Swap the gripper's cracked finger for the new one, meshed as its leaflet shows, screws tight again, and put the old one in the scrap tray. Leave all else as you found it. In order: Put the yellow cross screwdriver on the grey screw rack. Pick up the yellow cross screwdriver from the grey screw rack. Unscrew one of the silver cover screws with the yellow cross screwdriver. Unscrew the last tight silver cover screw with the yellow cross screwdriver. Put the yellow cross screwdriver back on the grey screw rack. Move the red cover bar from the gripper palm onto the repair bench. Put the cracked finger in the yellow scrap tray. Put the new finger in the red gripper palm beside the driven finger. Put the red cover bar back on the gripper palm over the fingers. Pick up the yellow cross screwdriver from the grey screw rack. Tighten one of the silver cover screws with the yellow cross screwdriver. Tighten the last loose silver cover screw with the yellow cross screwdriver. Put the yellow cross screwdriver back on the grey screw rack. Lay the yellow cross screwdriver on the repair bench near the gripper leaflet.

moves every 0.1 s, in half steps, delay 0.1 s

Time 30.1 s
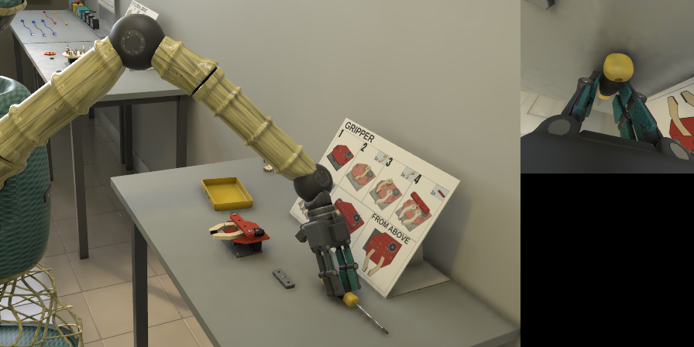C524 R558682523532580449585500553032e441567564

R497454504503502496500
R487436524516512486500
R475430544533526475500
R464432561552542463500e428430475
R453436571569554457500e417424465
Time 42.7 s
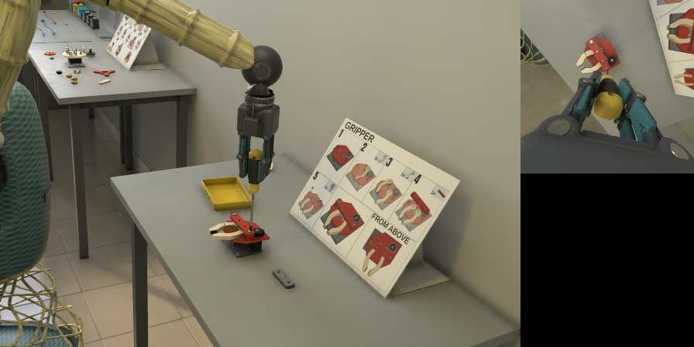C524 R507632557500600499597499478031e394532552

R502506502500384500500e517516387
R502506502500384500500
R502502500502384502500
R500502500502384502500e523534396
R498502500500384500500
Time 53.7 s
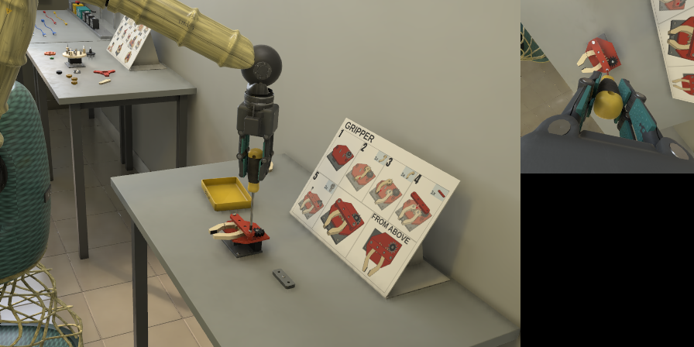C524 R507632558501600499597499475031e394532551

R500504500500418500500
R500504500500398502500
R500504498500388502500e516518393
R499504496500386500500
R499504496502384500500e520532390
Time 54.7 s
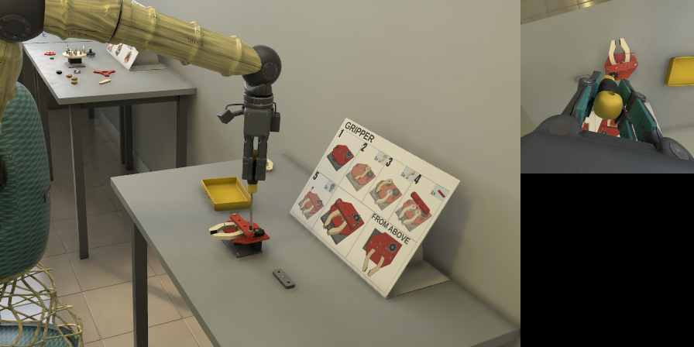C524 R506632557501600499490501600031e402543507

R504504499502386500500
R504504499502386502500
R502504500502386502500e530554440
R500504502502384500500
R500504502502384500500e527556448
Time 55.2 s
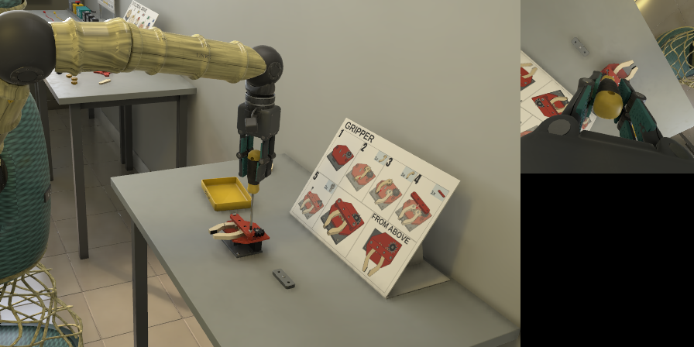C524 R507632557501600499408501539031e409556490

R500504502502386502500
R500504502502388502500
R500504502500388502500e526548464
R498504502500390502500
R500504502500392502500
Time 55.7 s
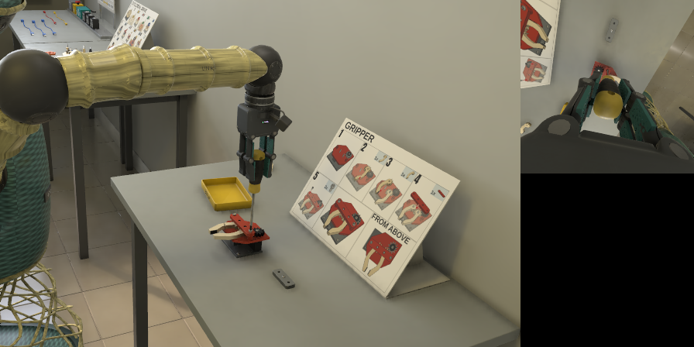C524 R507632558501600499421500439031e416568479

R498504498500402502500e519542475
R498504498502418502500
R500504498500446502500
R500504500500476502500
R500504500
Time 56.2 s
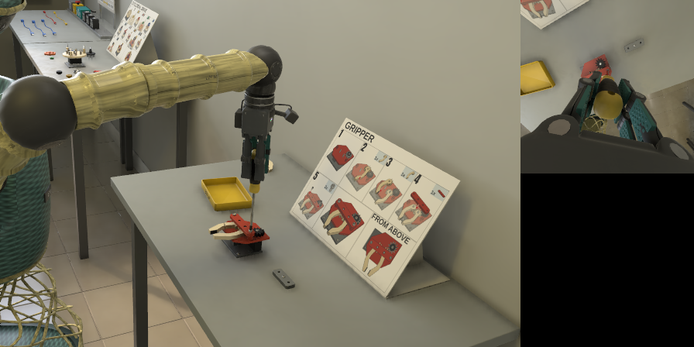C524 R507632558501600500479500402031e420577474

hold
R500504500
R500498502
R502490502
R502486502500516500500
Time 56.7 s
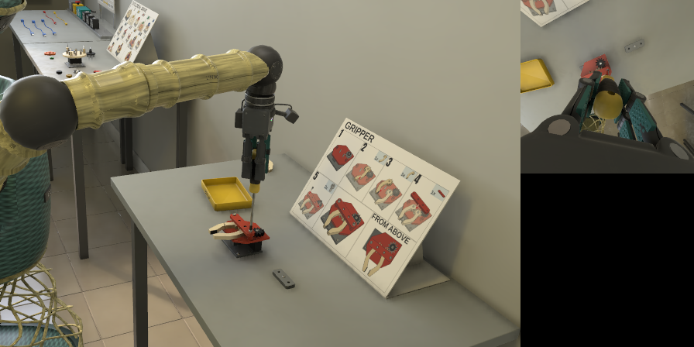C524 R507631558500600500481500402031e420577474

R500490500500544500500
R500496498500574500500e487478510
R499498496500594500500
R499498496500604500500
R498496498500606500500e479462523
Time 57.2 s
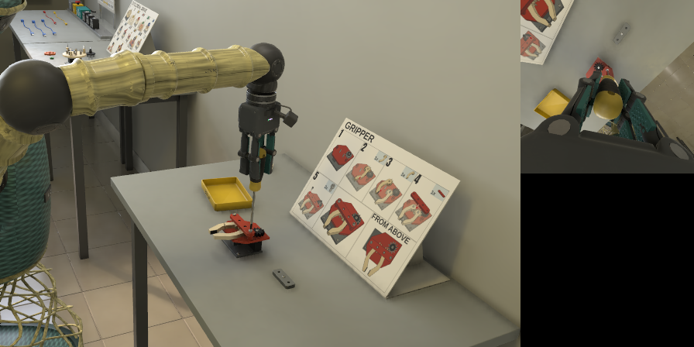C524 R507630557500600500428500431031e418572477

R498496500500608500500
R500500500500610500500e478458529
R498498498500612500500
R496498501500612500500e473454540
R496498501500612500500
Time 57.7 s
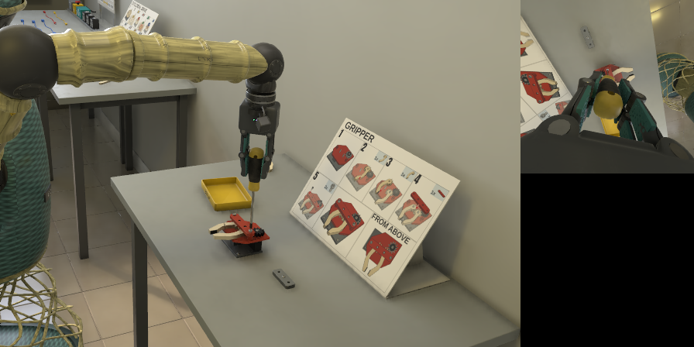C524 R507630557500600501404500528031e411560485

R498498500498612500500e474452550
R498498502498612500500
R497498504500612500500
R496498503500614500500e472454566
R498498502500612500500
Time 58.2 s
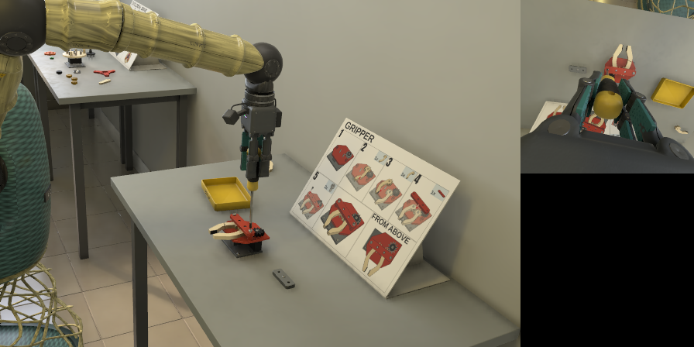C524 R506630557500600500478500598031e404547500

R498498502500612500500
R499498504500612500500e475460586
R499498504500612500500
R500500502500612500500e480470595
R500498502498612500500
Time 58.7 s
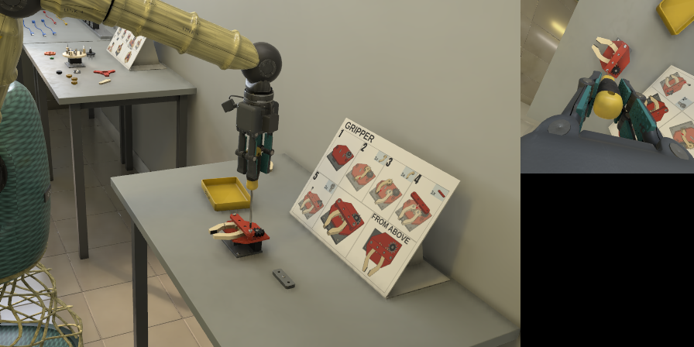C524 R506630558500600501575499566031e397536522

R501498504498612500500e485480603
R501498504500604500500
R502500500500586500500
R500504500500558500500
R500512502498526500500
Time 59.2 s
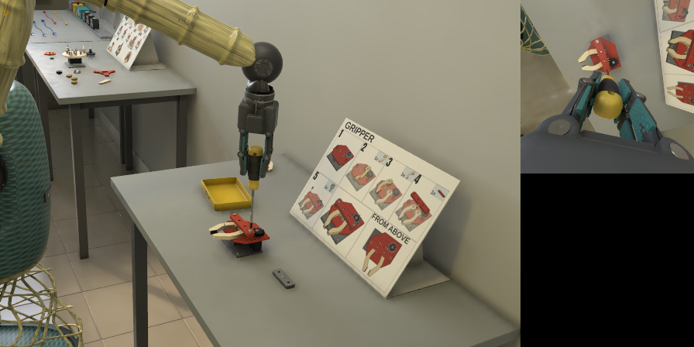C524 R507630558500600500598500479031e394531548

R500514502498494500500
R500508500500460500500e504502455
R498504498500430500500e504504423
R497504496502406500500
R500504498502392502500
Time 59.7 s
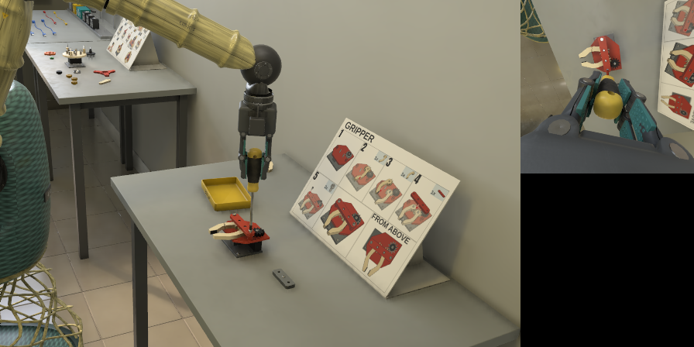C524 R506631558501600499600500509031e394532544

R499504496500386502500e518524391
R499504496500384500500
R499504496502384500500
R502504498500386502500e527542402
R504504497500386502500
